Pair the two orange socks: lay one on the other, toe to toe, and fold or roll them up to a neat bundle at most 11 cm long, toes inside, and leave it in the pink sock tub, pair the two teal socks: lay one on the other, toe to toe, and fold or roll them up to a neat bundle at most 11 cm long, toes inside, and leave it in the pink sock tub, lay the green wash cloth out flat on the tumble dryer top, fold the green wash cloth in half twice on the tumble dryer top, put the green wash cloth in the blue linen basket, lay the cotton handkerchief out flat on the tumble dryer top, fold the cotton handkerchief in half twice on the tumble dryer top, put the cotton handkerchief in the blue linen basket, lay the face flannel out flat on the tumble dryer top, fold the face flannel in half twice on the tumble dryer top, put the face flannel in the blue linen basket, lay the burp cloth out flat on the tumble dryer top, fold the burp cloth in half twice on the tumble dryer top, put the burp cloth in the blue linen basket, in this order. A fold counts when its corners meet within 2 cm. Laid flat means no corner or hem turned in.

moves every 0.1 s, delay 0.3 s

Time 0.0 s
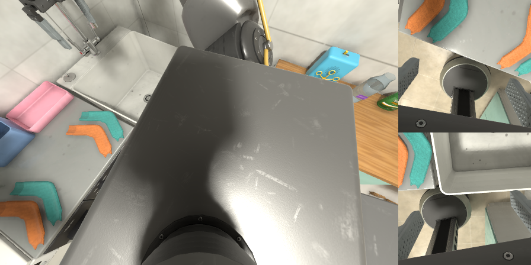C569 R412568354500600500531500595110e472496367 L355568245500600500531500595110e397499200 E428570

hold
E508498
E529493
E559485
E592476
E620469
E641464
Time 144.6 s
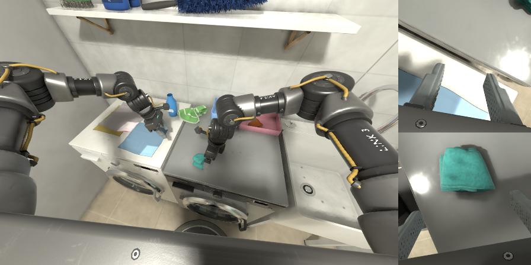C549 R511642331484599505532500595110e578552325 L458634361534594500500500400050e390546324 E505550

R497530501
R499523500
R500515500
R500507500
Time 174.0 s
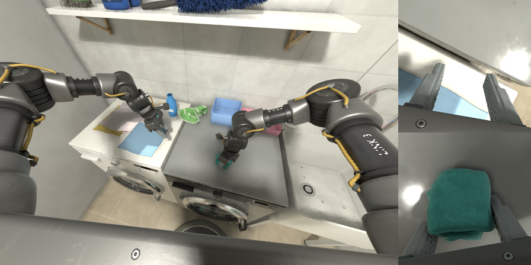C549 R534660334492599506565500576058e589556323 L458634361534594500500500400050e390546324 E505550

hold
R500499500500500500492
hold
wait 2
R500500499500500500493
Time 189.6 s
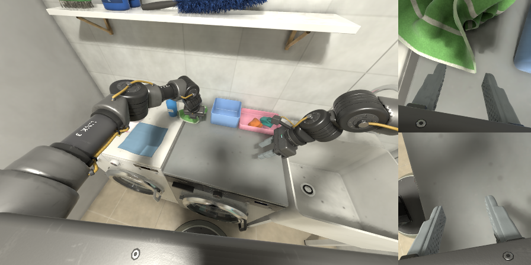C549 R565619325456588516534500594051e646547282 L496645403507591541599500483047e448563335 E505550

L502515507
L502514507
L501514506
L502514506
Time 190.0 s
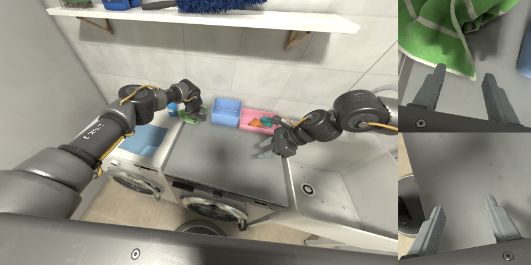C549 R565619325456588516534500594051e646547282 L497650405507591541599500483047e453566334 E505550

L502513505501500500500
L501510504
L500506503
L500503501
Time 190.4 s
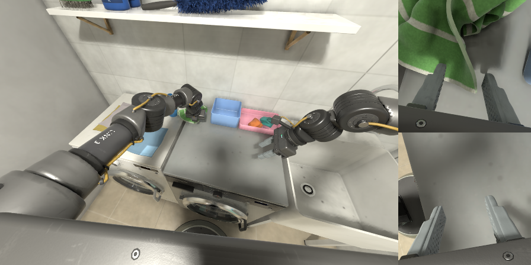C549 R565619325456588516534500594051e646547282 L498656408507591541599500483047e460571331 E505550

hold
hold
hold
hold
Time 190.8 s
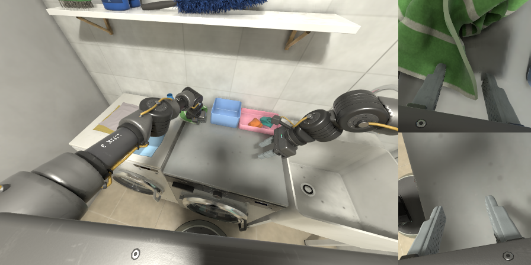C549 R565619325456588516534500594051e646547282 L498659409507591542599500483047e465574329 E505550

L500500500500500500496
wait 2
L500500500500500500497
hold
L500499500500500500496
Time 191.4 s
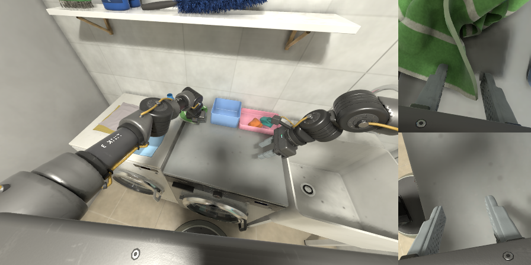C549 R565619325456588516534500594051e646547282 L498659409507591542599500483043e465574329 E505550

hold
L500499500500500500497
hold
L500500499500500500496
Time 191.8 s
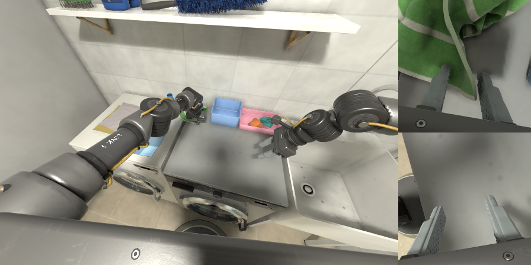C549 R565619325456588516534500594051e646547282 L498659409507591542599500483036e466575329 E505550

hold
L500500500500500500497
hold
hold
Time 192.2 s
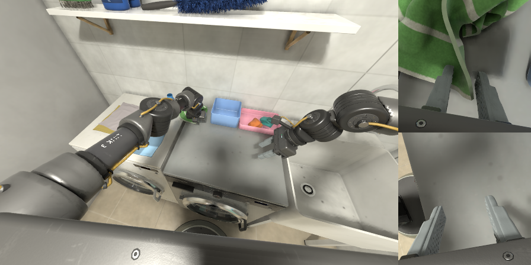C549 R565619325456588516534500594051e646547282 L498659409507591542599500483029e465574329 E505550

hold
L500500500500500499496
hold
L499499500500500500497
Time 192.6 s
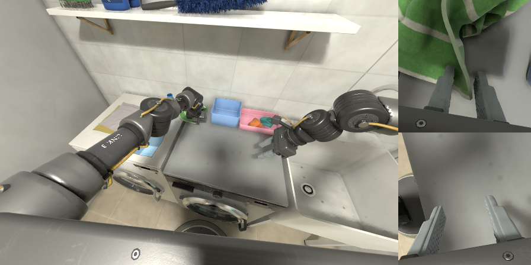C549 R565619325456588516534500594051e646547282 L498659409507591542599500483026e466574329 E505550

hold
hold
hold
L499500500500500500496
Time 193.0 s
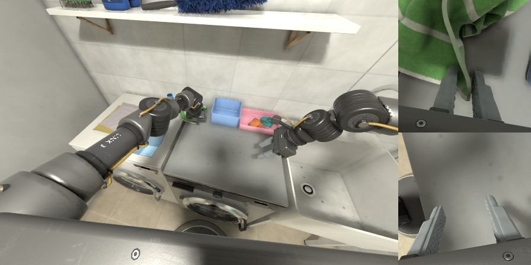C549 R565619325456588516534500594051e646547282 L498658409507591542599500483019e465574329 E505550

hold
L500500500500500500497
hold
hold
hold
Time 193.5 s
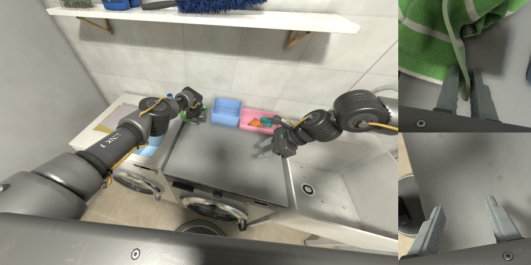C549 R565619325456588516534500594051e646547282 L498658409507591542599500483015e465574329 E505550

L500500500500500500497
hold
L500499500500500500497
hold
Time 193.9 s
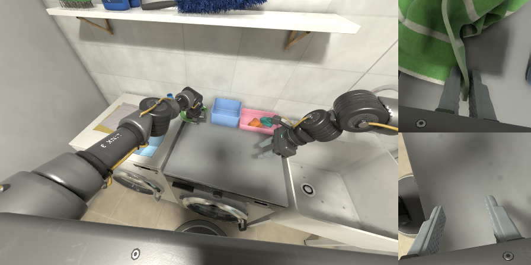C549 R565619325456588516534500594051e646547282 L498658409507591542599500483012e465574329 E505550

L500500500500500500505
hold
L500500499500500500497
hold
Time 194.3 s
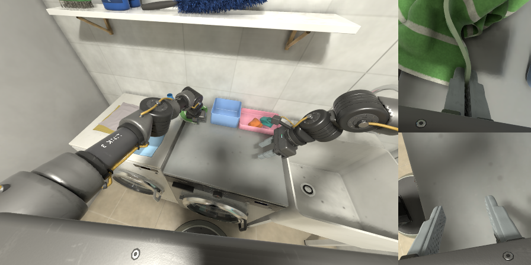C549 R565619325456588516534500594051e646547282 L498658409507591542599500483003e466574329 E505550

hold
hold
hold
L499500500500500500506
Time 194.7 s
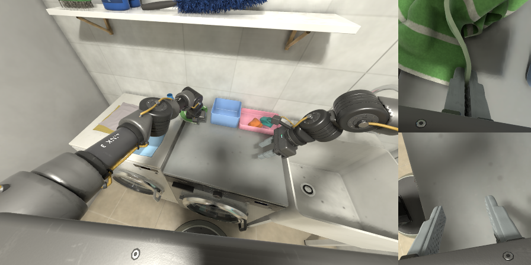C549 R565619325456588516534500594051e646547282 L498658409507591542599500483003e465574329 E505550

hold
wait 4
L500497499
L500494498
L501490495
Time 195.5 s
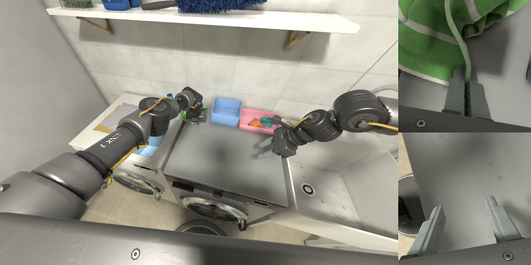C549 R565619325456588516534500594051e646547282 L498658409507591542599500483004e465574329 E505550

L502487491
L502485490
L502484488
L503485487500502500500
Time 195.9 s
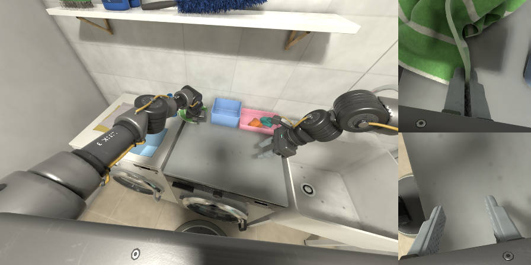C549 R565619325456588516534500594051e646547282 L498656408507591542599500483004e461572331 E505550

L503485488499503500500e485486504
L503487487499505500500e487486504
L503487486499506500500
L504487485499506500500
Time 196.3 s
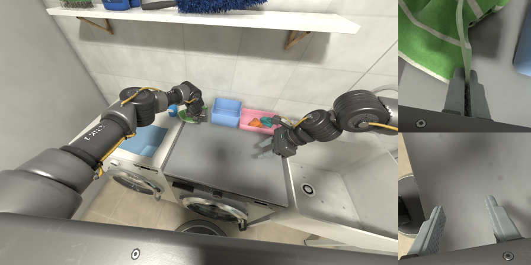C549 R565619325456588516534500594051e646547282 L499650403508590542598500482004e452567334 E505550

L504487486499506500500
L504487486498506501500
L504488485498505501500
L505488485499505500500
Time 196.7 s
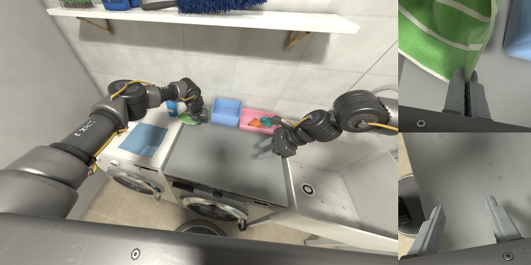C549 R565619325456588516534500594051e646547282 L501644398511591540597500475004e446562335 E505550

L504488485499505500500
L504489486499504500500
L503490487499504500500
L503492490500503500500
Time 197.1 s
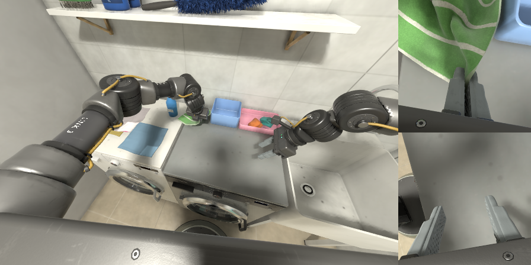C549 R565619325456588516534500594051e646547282 L502639391513592538594500467004e442558336 E505550

L502494493500502500500
hold
hold
hold
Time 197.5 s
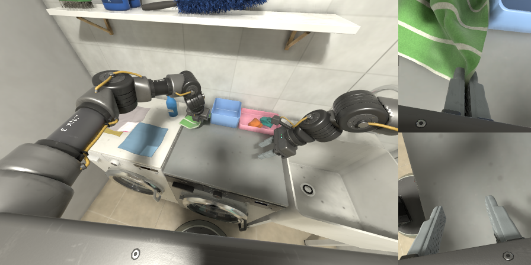C549 R565619325456588516534500594051e646547282 L504635386515592537593500462004e440556336 E505550

L500500499500501500500
L499497496499502500500
L498493493499504501500
L495488488498508501500
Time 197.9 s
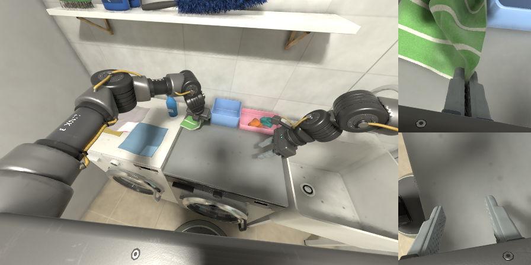C549 R565619325456588516534500594051e646547282 L504634385515592536592500461004e440555336 E505550

L493484483497512502500
L492480480497514502500e485481500
L492478479497514502500
L493477480497515502500
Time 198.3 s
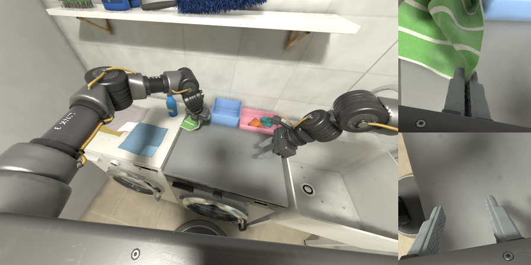C549 R565619325456588516534500594051e646547281 L503631381517593533589500454004e437554336 E505550

L493477480496516503500
L493477482496516503500
L493476484496516503500e491474496
L494476485497516503500e495469495
